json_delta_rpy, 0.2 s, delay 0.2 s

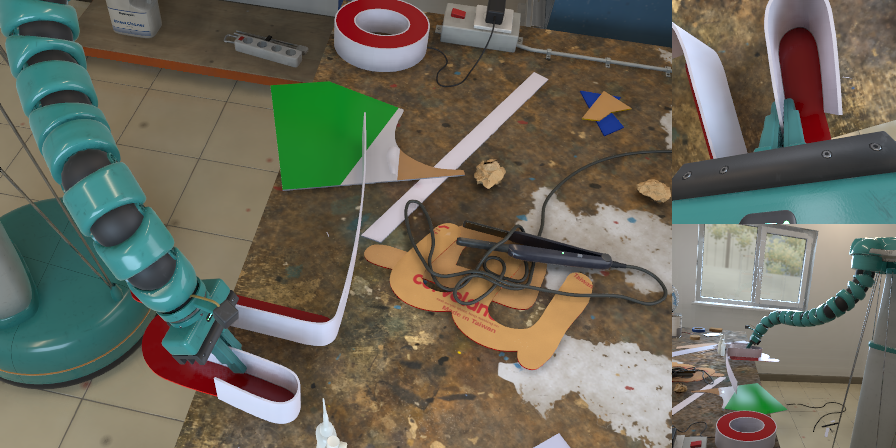R 178 -856 69, 30 -39 -87, -78 -62 1, 3. Camera 12 -1335 977, 36 53 -77, 84 -54 2

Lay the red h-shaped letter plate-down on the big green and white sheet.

{"arm": {"position": {"x": 0.2, "y": -0.3, "z": 2.3}, "grip": 0.01}}
